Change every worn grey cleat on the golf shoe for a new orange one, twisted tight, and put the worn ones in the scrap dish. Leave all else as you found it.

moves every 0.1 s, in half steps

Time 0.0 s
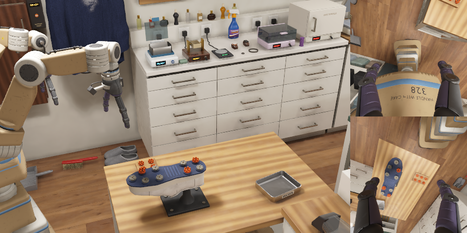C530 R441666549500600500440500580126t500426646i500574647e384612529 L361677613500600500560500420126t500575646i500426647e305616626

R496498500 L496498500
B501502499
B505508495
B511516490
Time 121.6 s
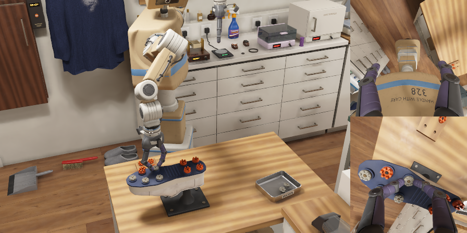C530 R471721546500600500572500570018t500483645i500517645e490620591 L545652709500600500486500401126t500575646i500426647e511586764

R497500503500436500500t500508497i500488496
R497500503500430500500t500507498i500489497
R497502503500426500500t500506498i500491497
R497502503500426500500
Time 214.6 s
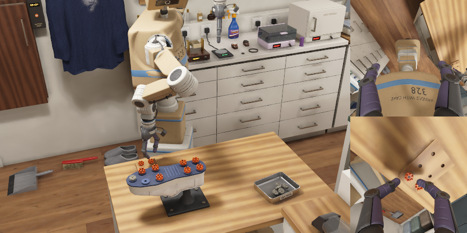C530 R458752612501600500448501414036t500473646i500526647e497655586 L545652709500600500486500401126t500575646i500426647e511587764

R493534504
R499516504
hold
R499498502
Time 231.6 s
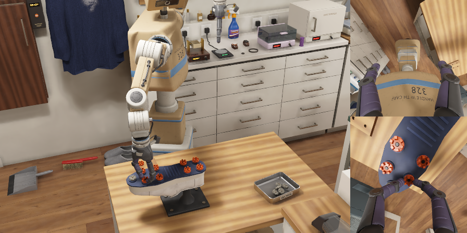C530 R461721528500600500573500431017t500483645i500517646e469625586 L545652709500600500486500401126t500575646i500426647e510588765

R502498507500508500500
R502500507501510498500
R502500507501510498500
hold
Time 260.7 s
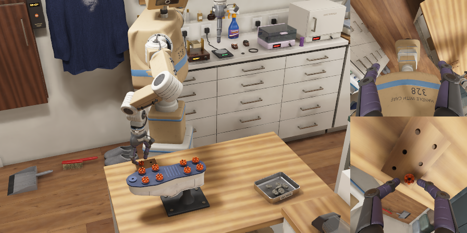C530 R447758609500600500436500423036t500473646i500526647e483657583 L545652709500600500486500401126t500575646i500426647e511587765

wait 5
R499498502
hold
R499498502
hold
hold
R498500501500506500500
R498502501500512500500
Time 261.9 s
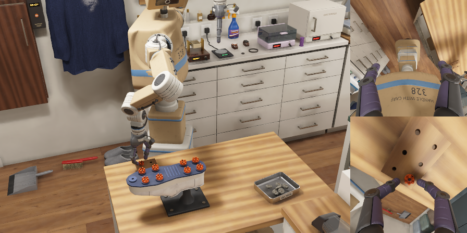C530 R447758609500600501435500424036t500473646i500526647e484657583 L545652709500600500486500401126t500575646i500426647e511587765

R498504501500516500500
R498506501500520500500
R498506501500518500500
R498502501500514500500
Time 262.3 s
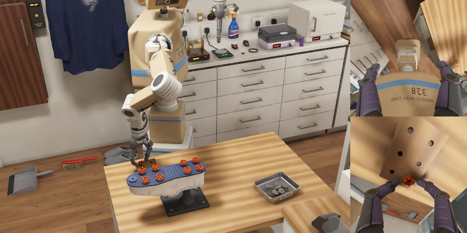C530 R447760609500600501425500434036t500473646i500526647e483657583 L545652709500600500486500401126t500575646i500426647e511587765

R498500501
hold
hold
Rt500505500i500495500
hold
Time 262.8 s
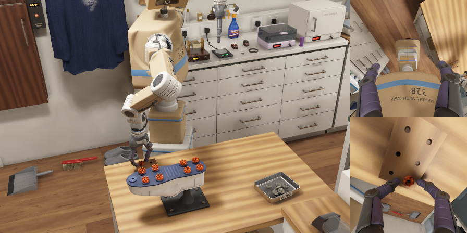C530 R447760609500600501423500436035t500474646i500526647e483657583 L545652709500600500486500401126t500575646i500426647e511587765

Rt500505500
Rt500505500i500495500
Rt500505500i500495500
Rt500506500i500495500
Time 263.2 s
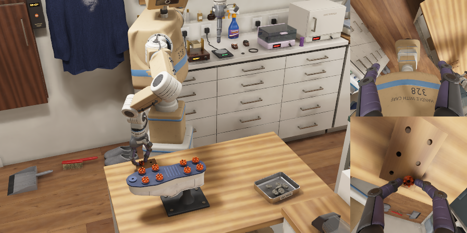C530 R447760609500600501423501436023t500480646i500520647e483657583 L545652709500600500486500401126t500575646i500426647e511587765

Rt500501500i500499500
Rt500508497i500489496
Rt500515494i500479491
Rt500520491i500472486
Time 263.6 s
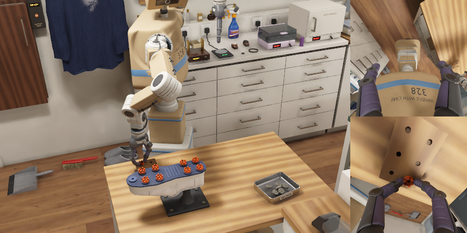C530 R447760609500600501423501436019t500482646i500518646e482657583 L545652709500600500486500401126t500575646i500426647e511587764

Ri500473487
R497494503i500473487
R499480502
R499464502t500519492
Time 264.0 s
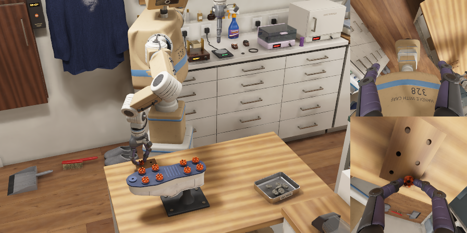C530 R447759609500600501423500436018t500483646i500517646e483657583 L545652709500600500486500401126t500575646i500426647e511587765

R499444502
R499430498
R501428484e531468507
R504432470498498499500e531454509 Le500502494
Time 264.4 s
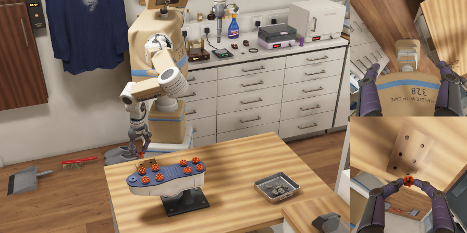C530 R448745607499600501423500436018t500483646i500518646e490652584 L545652709500600501486501401126t500575646i500426647e511586765

R505440460498496499500e530446511
R506442450501496498500e531444515
R505442447501496498500e525440515 Le499500496
R505442447500496500500e524446517
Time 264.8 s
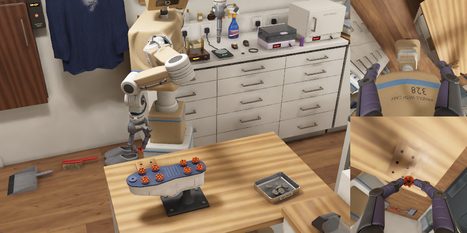C530 R449733597500600501425500434018t500483646i500517646e496640587 L545652709500600501486501401126t500575646i500426647e510587764

R504444449500496500500e518448518
R505446447498496499500e511452518
R503448445498494499500e504450516
R500452442500494500500
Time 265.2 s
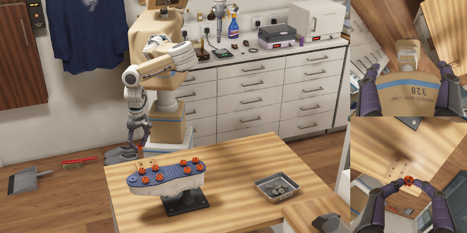C530 R451722584500600500428500431018t500483646i500517646e499629591 L545652709500600500486501401126t500575646i500426647e511587765

R497460437500496500500e490474505
R498466435498496499500
R498466433498494499500
R497466432500494500500e472480496
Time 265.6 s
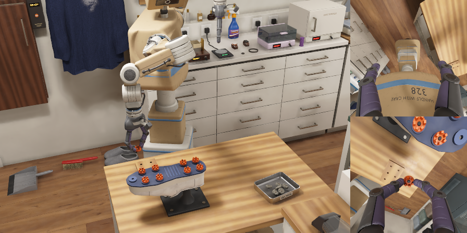C530 R451714569500600501430500428018t500483646i500517646e496624591 L545652709500600500486500401126t500575646i500426647e511587765

R494470434498494499500e461474497
R495476430498494499500
R493486429498496499500
R494492427498496499500
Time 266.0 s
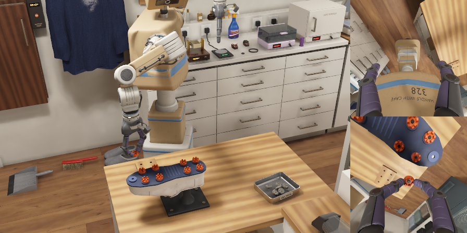C530 R450709554500600501433501426018t500483646i500517646e487621590 L545652709500600500486500401126t500575646i500426647e511587765

R494498426498496499500
R494502427
R493514438498498499500
R495526453496496499500
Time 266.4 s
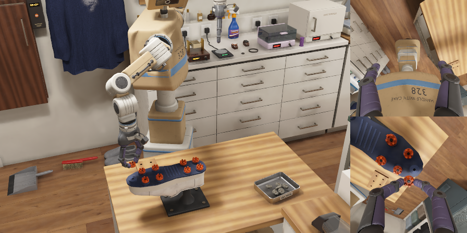C530 R449711538500600502435501424018t500483646i500517646e473627586 L545652709500600500486500401126t500575646i500426647e511587765

R497532474
R498532493
R499518502
hold
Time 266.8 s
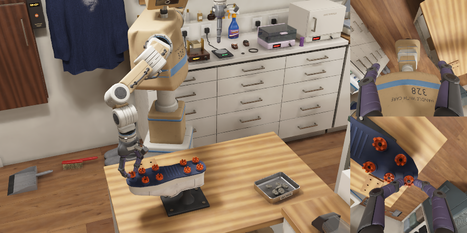C530 R449717534500600501436500423018t500483646i500517646e470632584 L545652709500600500486500401126t500575646i500426647e511587765

hold
hold
hold
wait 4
R498496506
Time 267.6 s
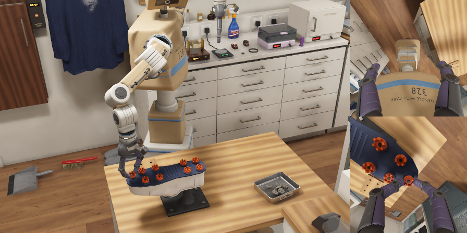C530 R449717534500600500436500423018t500483646i500517646e470632584 L545652709500600500486500401126t500575646i500426647e511587765

hold
hold
hold
R499500504
R501504504
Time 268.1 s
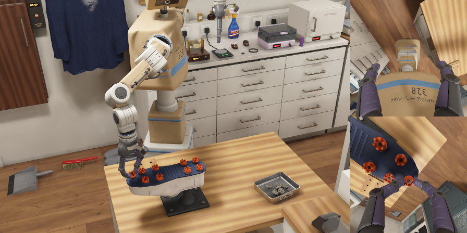C530 R449717534500600500436500423018t500483646i500517646e470632584 L545652709500600500486500401126t500575646i500426647e511587765

R500508506
R498508506
R499506504
R499504504
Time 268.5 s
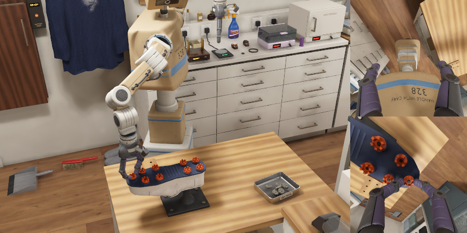C530 R449720534500600500436500423018t500483646i500517646e470633584 L545652709500600500486500401126t500575646i500426647e511587765

R499504504
hold
R499496504
hold
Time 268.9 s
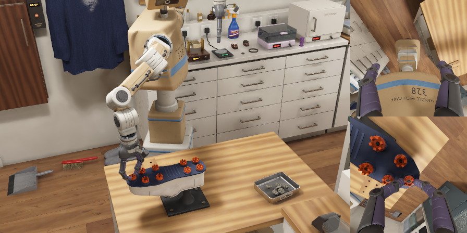C530 R449720534500600500436500423018t500483646i500518646e470633583 L545652709500600500486500401126t500575646i500426647e511587765

hold
hold
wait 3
R500498506500510500500
R500498506500526500500
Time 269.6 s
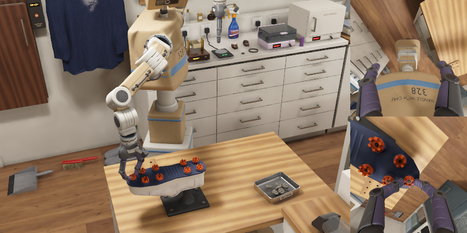C530 R449720534500600500432500427018t500484645i500518646e471633584 L545652709500600500486500401126t500575646i500426647e511587765

R499500504500544500500
R499500504500558500500
R498498506500568500500
R498498506500570500500
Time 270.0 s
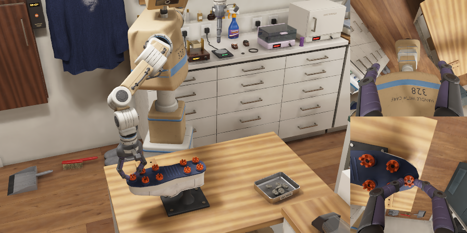C530 R449720535500600500407500463018t500484645i500518646e470631584 L545652709500600500486500401126t500575646i500426647e511587765

R498498506500570500500
R498500506500570500500
R500498506500570500500
R500498506500570500500
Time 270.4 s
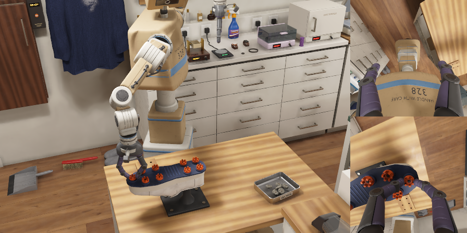C530 R450720535500600500401500514018t500484645i500518646e469628585 L545652709500600500486500401126t500575646i500426647e511587765

R500500506500572500500
R500498506500570500500
R500498506501568498500
R500500506501570498500
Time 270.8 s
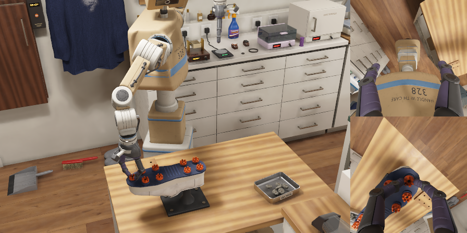C530 R451720535500600500421500562018t500483646i500518646e468626586 L545652709500600500486501401126t500575646i500426647e511587765

R500500506500570500500
R500498506500572500500
R500498506500568500500
R500500506500570500500
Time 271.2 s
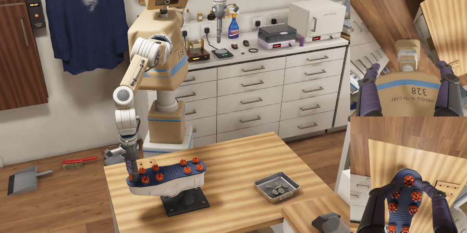C530 R451721534500600499464501593018t500483646i500518646e466624587 L545652709500600500486500401126t500575646i500426647e511587765

R500500506500570500500
R500500506501570498500
R500498506501570498500
R502500507500568500500
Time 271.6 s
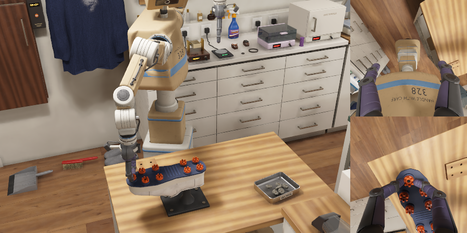C530 R452721534500600499515501599018t500483646i500517646e465623587 L545652709500600500486500401126t500575646i500426647e511587765

R502500507500570500500
R502500507501570498500
R501500504502570499500
R501500504502570499500
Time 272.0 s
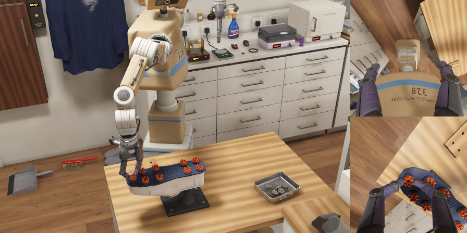C530 R451721533500600500563501578018t500483646i500517646e465624587 L545652709500600500486500401126t500575646i500426647e511587765

R501500504500570500500
R501500504500568500500
R503498505501570498500
R501498504501570498500
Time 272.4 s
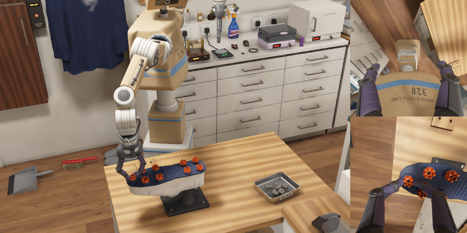C530 R451721532499600500593501537018t500482646i500517646e465624587 L545652709500600500486500401126t500575646i500426647e511587765

R501500504500558500500
R501500504500546500500
R501498504499538498500
R501498504499536498500
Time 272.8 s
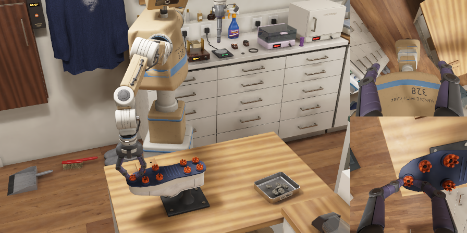C530 R451721532499600499600501503018t500482646i500517646e465624587 L545652709500600500486500401126t500575646i500426647e511587765

R501500504500534500500
R501500504500534500500
R501498504501536498500
R501500504501534498500
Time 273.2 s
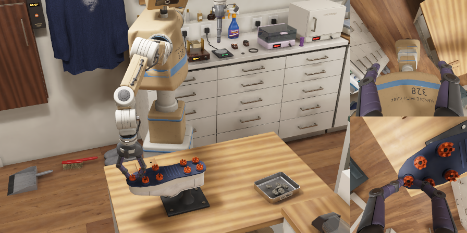C530 R450721532499600500597501477018t500482646i500517646e465624587 L545652709500600500486500401126t500575646i500426647e511587765

R501500504501534498500
R501498504500536500500
R501500504500534500500
R501500504501534498500
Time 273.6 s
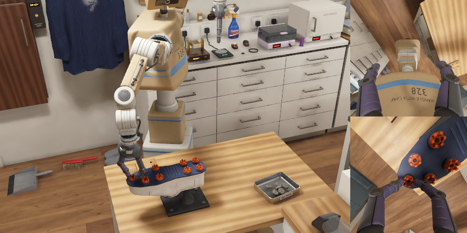C530 R450721532499600500588501453018t500482646i500517646e465624587 L545652709500600500486500401126t500575646i500426647e511587765

R501498504501536498500
R501498504500536500500
R501500504500528500500
R499496504500488500500
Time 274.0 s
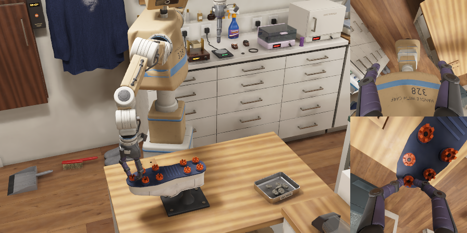C530 R449721532499600500578501437018t500483646i500517646e465624587 L545652709500600500486500401126t500575646i500426647e511587765

hold
hold
hold
hold
R499496504500508500500t500523489i500470485
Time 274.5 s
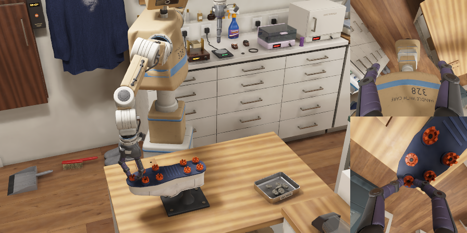C530 R450721532499600500582501443018t500483646i500517646e465624587 L545652709500600500486500401126t500575646i500426647e511587765

R499496504500516500500t500526487i500466482
R499496504499520498500t500526486i500465481e501512496
R499496504498520499500
R499496502500520500500
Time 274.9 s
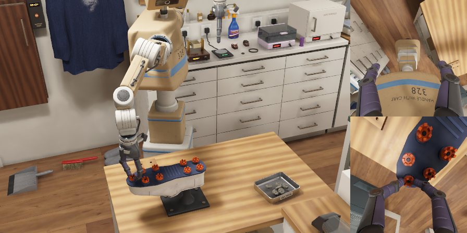C530 R449721532499600500573501432017t500483645i500517646e466625587 L545652709500600500486500401126t500575646i500426647e511587765

R499496502500520500500e500512494
R499496504500520500500
R499496504500520500500
hold
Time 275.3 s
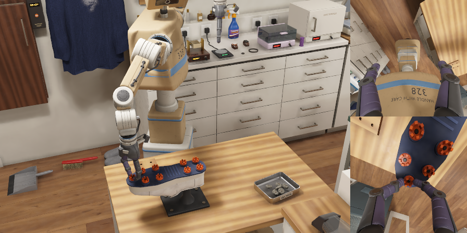C530 R449721532499600500564501423017t500483645i500517646e466625586 L545652709500600500486500401126t500575646i500426647e511587765

R499496504500506500500
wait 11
Rt500513494i500481492
R499496504500502500500t500501500i500499500
Rt500498500i500502500
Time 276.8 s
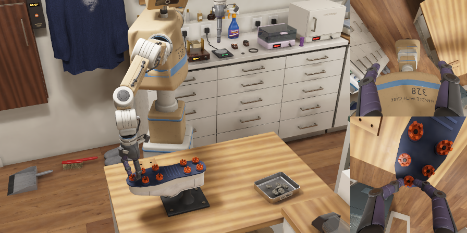C530 R449721532499600500564501423020t500482646i500518646e466625586 L545652709500600500486500401126t500575646i500426647e511587765

Rt500496500i500504500
Rt500494500i500505500
R498498501t500494500i500506500
Ri500504500
